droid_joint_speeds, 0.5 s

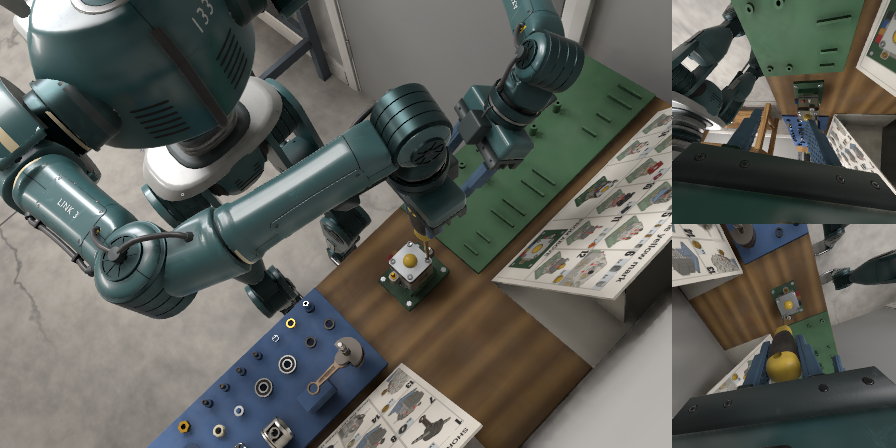R joints 98 -5 -83 67 -85 99 -9, 462 92 240, 0 0 -100, -99 16 0, 33. L joints 65 58 -62 100 -68 87 108, 417 198 160, -22 -54 -81, 93 -38 0, 60. Torso joints 481. Base. Camera 692 -94 888, -42 14 -89, 66 72 -20

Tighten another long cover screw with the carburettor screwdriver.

[-0.02, 0.01, 0.03, 0.04, -0.03, 0.02, -2.01, 1.00, 0.00, 0.00, 0.00, 0.00, 0.00, 0.00, 0.00, 0.46, 0.000, 0.000, 0.000, 0.000]
